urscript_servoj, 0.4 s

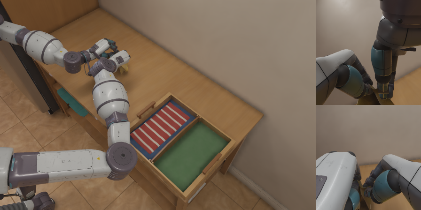R joints 93 34 -71 102 27 -56 102, 851 49 138, 25 60 -76, 96 -27 11, 0, tips 20 51 152, 30 69 157, 7 54 151. L joints 109 41 -99 110 -9 -70 100, 867 84 164, 71 0 -71, -71 0 -71, 0, tips 17 -46 154, 26 -63 155, 5 -62 155. Torso joints 411. Base. Camera 291 -826 1114, 41 42 -81, 70 -71 -1
servoj([1.6160, 0.5863, -1.2421, 1.7824, 0.4775, -0.9788, 1.7754]) # right
rq_move(255) # right
set_thumb([0.020, 0.051, 0.152]) # right
set_index([0.030, 0.069, 0.157]) # right
set_middle([0.007, 0.054, 0.151]) # right
servoj([1.8974, 0.7190, -1.7202, 1.9205, -0.1511, -1.2189, 1.7405]) # left
rq_move(255) # left
set_thumb([0.017, -0.046, 0.154]) # left
set_index([0.026, -0.063, 0.155]) # left
set_middle([0.005, -0.062, 0.155]) # left
set_torso([0.411])
set_base([0.000, 0.000, 0.0000])

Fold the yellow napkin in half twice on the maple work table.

servoj([1.6161, 0.5859, -1.2447, 1.7828, 0.4802, -0.9773, 1.7715]) # right
set_thumb([0.025, 0.079, 0.139]) # right
set_index([0.029, 0.041, 0.145]) # right
set_middle([0.007, 0.052, 0.150]) # right
servoj([1.8967, 0.7169, -1.7185, 1.9184, -0.1547, -1.2209, 1.7437]) # left
set_thumb([0.024, -0.075, 0.144]) # left
set_index([0.028, -0.044, 0.148]) # left
set_middle([0.007, -0.053, 0.150]) # left
set_base([0.000, 0.000, -0.0001])
